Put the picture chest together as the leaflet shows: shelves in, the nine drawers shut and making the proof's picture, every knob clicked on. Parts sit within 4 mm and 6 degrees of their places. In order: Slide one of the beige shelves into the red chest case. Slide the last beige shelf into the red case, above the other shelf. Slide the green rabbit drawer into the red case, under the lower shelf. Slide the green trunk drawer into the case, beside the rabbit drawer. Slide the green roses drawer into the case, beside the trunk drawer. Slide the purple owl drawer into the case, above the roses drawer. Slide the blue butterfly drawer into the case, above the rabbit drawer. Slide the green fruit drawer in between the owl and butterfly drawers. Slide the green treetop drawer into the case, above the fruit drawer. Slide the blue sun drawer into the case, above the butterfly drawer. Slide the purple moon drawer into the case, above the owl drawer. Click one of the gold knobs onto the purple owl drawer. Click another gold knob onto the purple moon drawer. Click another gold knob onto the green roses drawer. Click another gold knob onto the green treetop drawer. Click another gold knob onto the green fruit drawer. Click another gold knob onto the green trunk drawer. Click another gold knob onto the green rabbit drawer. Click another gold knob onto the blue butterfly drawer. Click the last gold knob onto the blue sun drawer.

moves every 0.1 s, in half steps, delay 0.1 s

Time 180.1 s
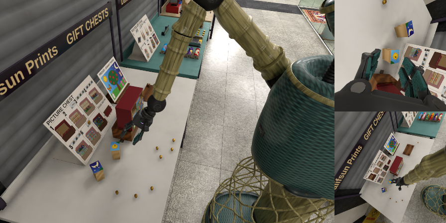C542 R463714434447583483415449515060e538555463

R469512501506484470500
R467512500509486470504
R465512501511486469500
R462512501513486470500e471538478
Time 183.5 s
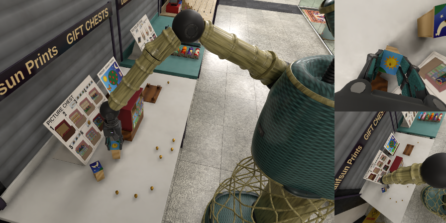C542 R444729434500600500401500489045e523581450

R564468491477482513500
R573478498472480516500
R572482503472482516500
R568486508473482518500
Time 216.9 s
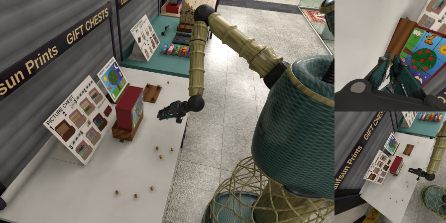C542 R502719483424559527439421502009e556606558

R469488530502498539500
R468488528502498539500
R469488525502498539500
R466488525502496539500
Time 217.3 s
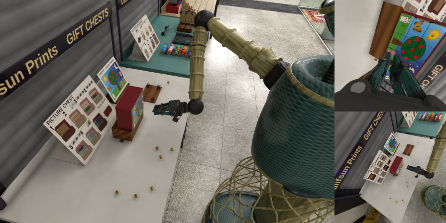C542 R495716490410534527464407500009e557614562

R466490525501496538500
R469494523498496533500
R475496516498496526500
R479496509499498517500
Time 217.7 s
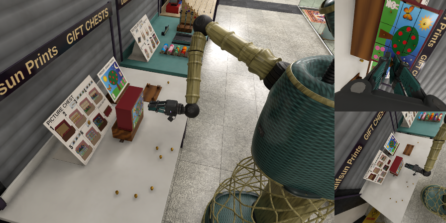C542 R489714494404511525488401499009e557621563

R482498505499498510500
R489500502501500504500
R497500499501500502500
hold
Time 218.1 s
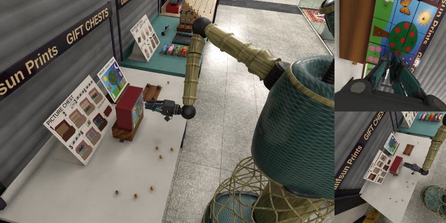C542 R484713497403500523500400500009e556624562

hold
hold
R496500501
R492498503
R491498501
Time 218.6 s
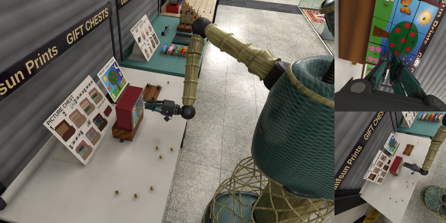C542 R483713497403500523500400500009e555624562

R491500501
R493500500
R493500500
R494498502
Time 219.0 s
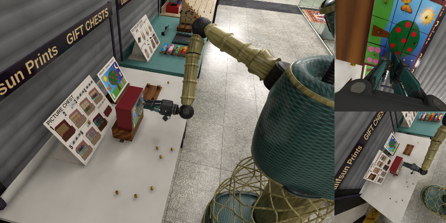C542 R481713497403500523500400500009e555623562

R496498501
R496500501
R494500499
R496500501
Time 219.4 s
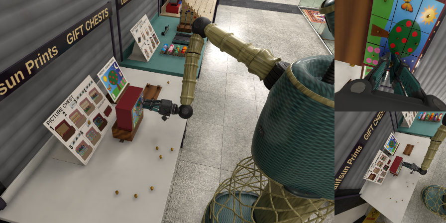C542 R480713498403500523500400500009e555623561

R496498501
hold
R496498501
R493500500
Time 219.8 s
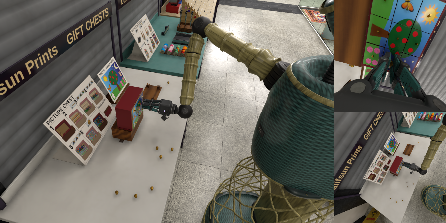C542 R480713498403500523500400500009e555623561

R491500501
R491500501
R489500502
R488500503
R485500503
hold
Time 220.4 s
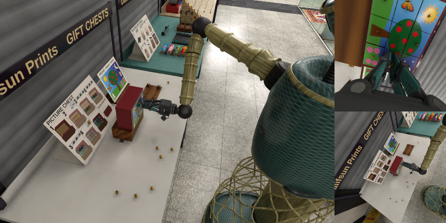C542 R479713498403500524500400500009e555623561

R498500501
hold
R497500499
hold
hold
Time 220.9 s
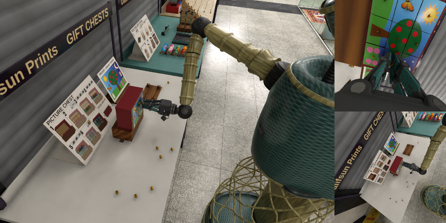C542 R479713498403500524500400500009e555623561

hold
R500500500
hold
R502500499
R503500498
R505500497
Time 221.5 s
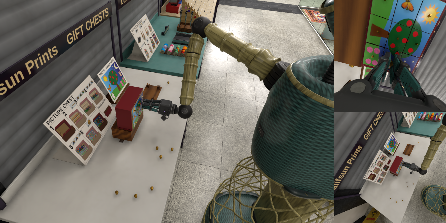C542 R479713498403500523500400500009e555623561

R503500498
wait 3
R497500499
R496500501
R494500502
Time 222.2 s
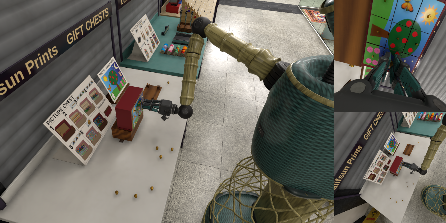C542 R480713498403500523500400500009e555623561

R496500501
R500500500
hold
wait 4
R499500498500500500517
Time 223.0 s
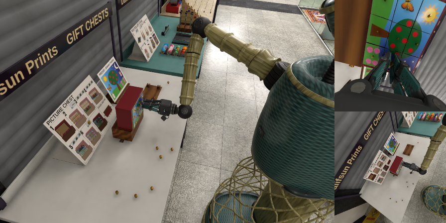C542 R479713498403500523500400500009e555623561

hold
R502498499
hold
hold
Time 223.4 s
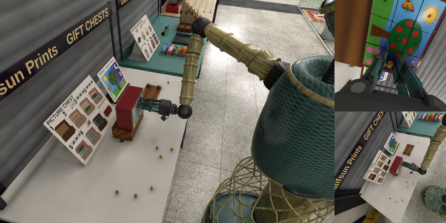C542 R479713498403500523500400500027e555623561

hold
R524500493
R549502491502498496504
R554508505509492489500
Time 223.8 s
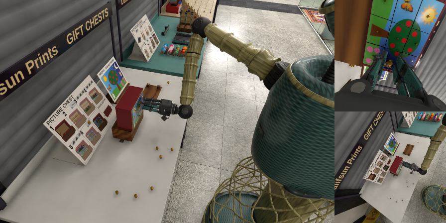C542 R480713498403500523500400500026e555623562

R543512525517484482500
R529514536520482475500
R520514542521482474500
R512514540520482475500
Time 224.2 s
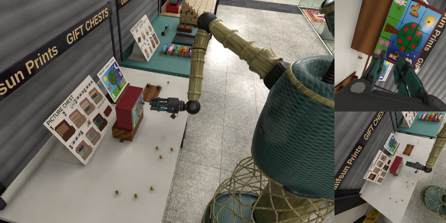C542 R491716502402511514487401488030e564616567

R509514539520482475503
R505512537521482474500
R500512533520482472500
R498512530518482473496
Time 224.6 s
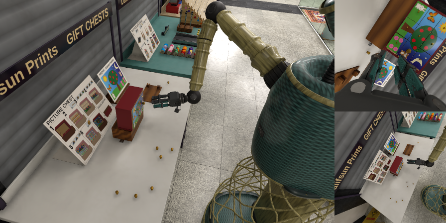C542 R493719511404528503473408470033e573602569

R495512529518482473500
R491512530518484473500
R489512527518484473500
R487512523518482473500
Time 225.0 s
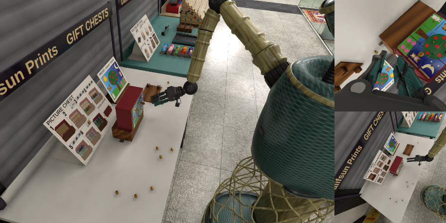C542 R493722517410544496463419455030e573587562

R484512523519482471500
R481512522517482472500
R479512519517482472500
R476512518517482472500
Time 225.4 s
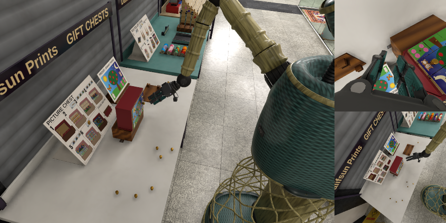C542 R489725522422562491455435439030e568576552

R472512516516482473500
R470514513515482471500
R468514514515480471500
R466514513515480471500
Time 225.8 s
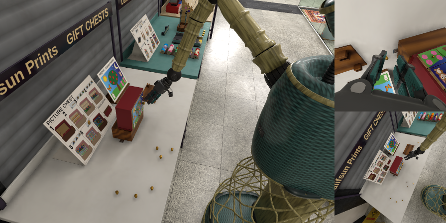C542 R484728527438578490453452426030e561571543

R463514510515480471500
R462516508513482472500
R459516508513482472500
R458516506512480471500
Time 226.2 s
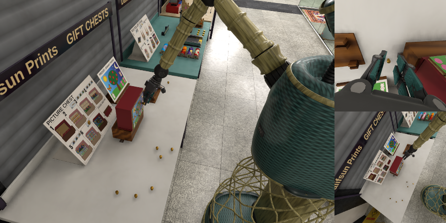C542 R475732529460591491457473414030e556574540

R456514503512480471500
R458514501512480471500
R458514499510482472500e457548483
R467512498509486477500
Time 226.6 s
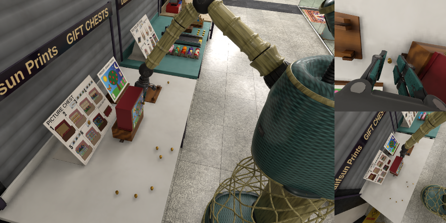C542 R465736531483599495468490406030e548583538

R477510498507488481500
R489510498504492488500
R496512498503496493500
R499506498502498496500
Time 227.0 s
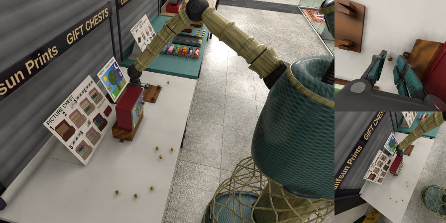C542 R460739531499600499476499403030e541591534

hold
hold
hold
R500508500
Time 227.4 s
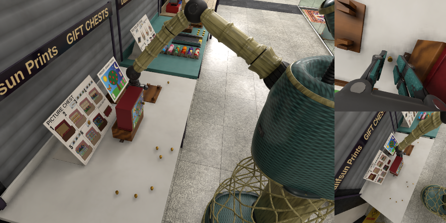C542 R460740530501600500476500403030e540592533

R498516501500500500503
R497522499
R499522498501500502495
R502518499
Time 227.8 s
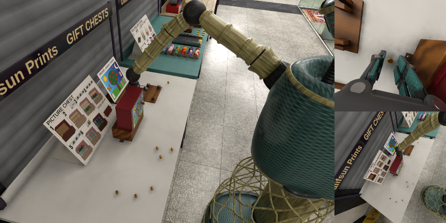C542 R459743531501600500476500403033e538594533

R501510497500500500489
R499506498
hold
hold
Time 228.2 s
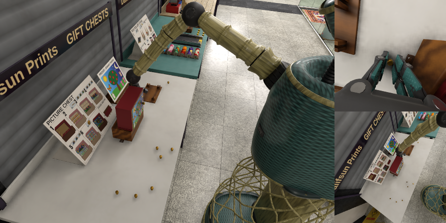C542 R459746530500600500476500403021e537597532

R502500499500500500479
hold
hold
hold
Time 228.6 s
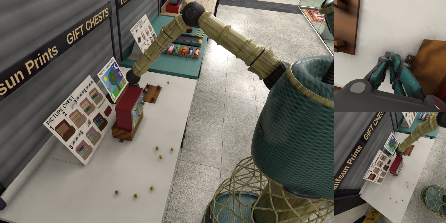C542 R459746530500600500476500403010e537597533

hold
hold
R503480498499502506500
R509460499497504509500e531464522
R530446495493508519500
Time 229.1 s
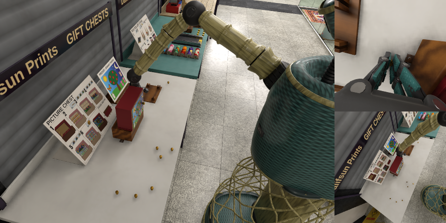C542 R460745531499600500476500403009e538595533

R552444492489512527500
R563442487484514530500
R566442483483516528500
R562444481482516527500
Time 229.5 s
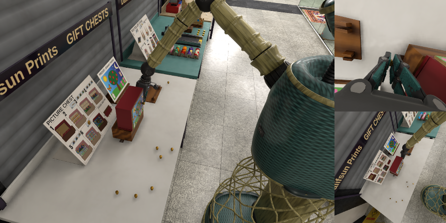C542 R471731528477597492468484407009e553580541

R556446480480516525500
R552450480480518525500
R546454479479518523500
R535458477480518520500
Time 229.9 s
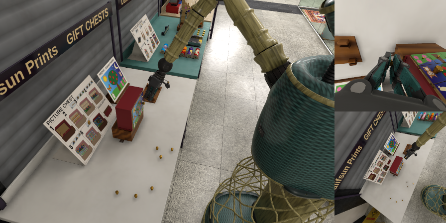C542 R483720524457588483461464415009e570569548

R530460476480520520500
R524462475478522521500
R520466475478522522500
R515472476480522520500
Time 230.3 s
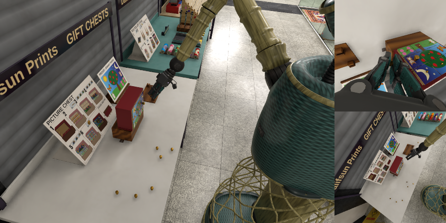C542 R489712520442578478456447427009e583565554

R508474473480522520500e523508521
R504478473479522519500
R503480472479524519500
R500482471480524520500e496522512
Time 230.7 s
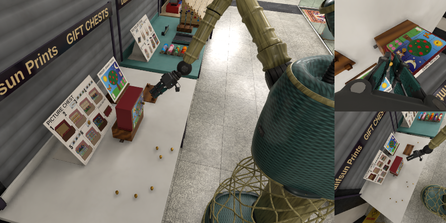C542 R491706514427565478454430445009e589567559

R496486472483524521500
R493488471483524521500
R493490471483526521500
R491490472484526523500
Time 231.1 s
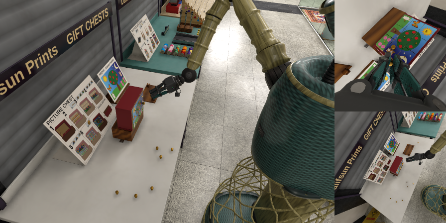C542 R490702507414548486458416467009e587573562

R491492472485524522500
R491496472487524523500
R494498473488524525500
R498500475488524525500
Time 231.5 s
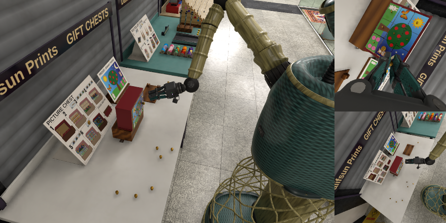C542 R488701502406535498466408482009e580585565

R499500477489522527500
R499502477490522528500
R500502481491520530500
R496502486493516526500
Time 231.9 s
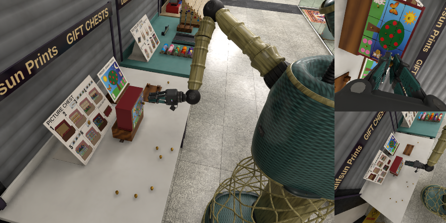C542 R488701497402514515485401496009e568601566

R490502492497512521500
R484502498498508516500
R479500502498504508500
R487500502499502503500
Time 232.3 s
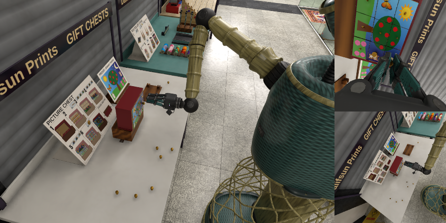C542 R486702496403502523498400500009e559611562

hold
hold
hold
R497498499
R493498500
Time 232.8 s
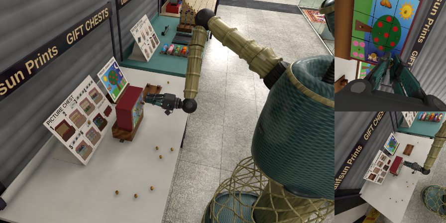C542 R484702497403501523499400500009e558612562

R490500499499500503500
R491500501
R491500501
R494498502
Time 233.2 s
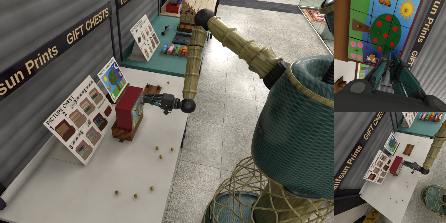C542 R482702497403499524501400500009e558612561

R496498501
R496500501
R494500499
R494498499
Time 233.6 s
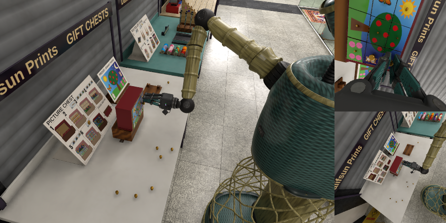C542 R481702497403499524501400500009e557612561

R496498501
R496498501
R496500501
R496500501
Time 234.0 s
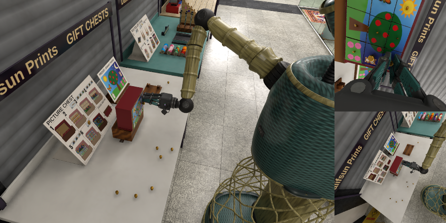C542 R480701498403499524501400500009e557612561

hold
R496498501
R493498500
R491498501
R489500502
